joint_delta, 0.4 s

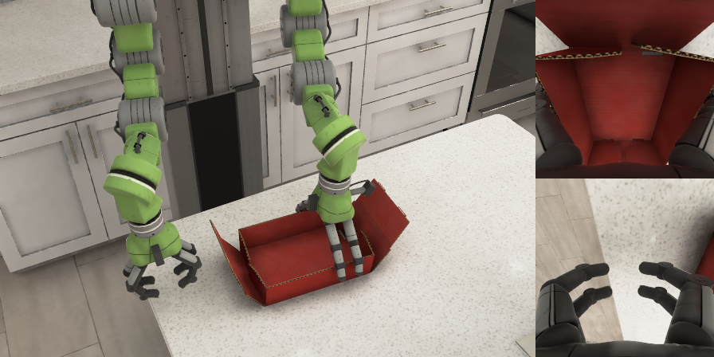R joints 16 -21 72 61 61 -142 -45, 473 -289 53, 7 7 -99, 6 100 7, 36, tips 18 -27 131, 18 26 131, -18 26 130, -18 -26 131. L joints -19 -10 67 51 53 -134 -114, 494 38 34, 2 -7 -100, 100 -7 2, 126, tips 18 101 127, 18 -101 129, -18 -103 129, -18 102 128. Torso joints 780. Base. Camera 1230 -398 923, -71 30 -64, 41 91 -3

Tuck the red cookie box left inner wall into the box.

R456477525481552529544501t500500500i500500500m500500501r500501500 L499505494488502496501500t500501500i500498499m500500500r500497502 B500500500
